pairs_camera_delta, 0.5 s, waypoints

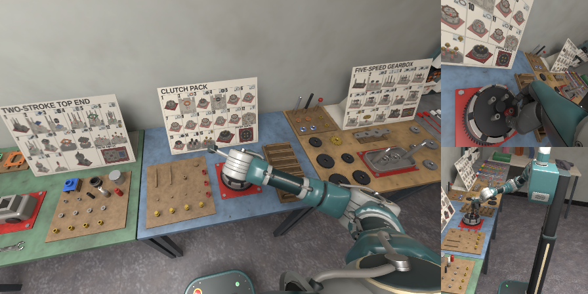R 94 87 727, 0 59 80, 56 -67 49, 13, tips 15 27 124, 15 67 125, 6 43 74, -10 40 66, -21 39 59. Base. Head -11 53. Camera 1527, 0 -60 -80

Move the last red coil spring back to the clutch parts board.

position x=+0 y=+8 z=+10 rotation rx=+0.1 ry=+0.0 rz=+0.1 grip=+1 thumb thumb_x=+0 thumb_y=+0 thumb_z=+0 index index_x=+0 index_y=+0 index_z=+0 middle middle_x=+0 middle_y=+0 middle_z=+0 ring ring_x=+0 ring_y=+0 ring_z=+0 little little_x=+0 little_y=+0 little_z=-1 | base forward=+0 left=+0 turn_left=+0.0
